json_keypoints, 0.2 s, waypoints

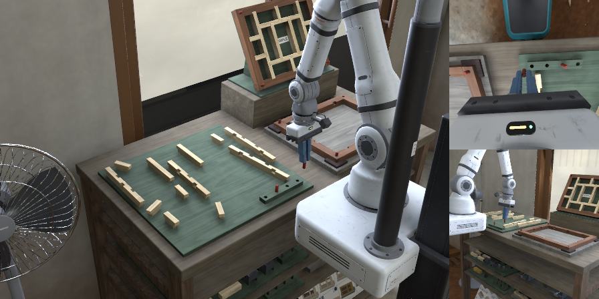R 391 -43 103, -13 -1 -99, -4 100 0, 9. Camera -490 996 996, 65 -53 -54, -63 -78 1
{"arm": {"points": [407.3, -42.3, 222.2, 391.6, -57.3, 103.3, 390.6, -28.7, 103.3]}}

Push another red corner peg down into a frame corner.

{"arm": {"points": [408.2, -93.5, 237.9, 393.1, -105.5, 119.0, 390.8, -85.6, 119.0]}}
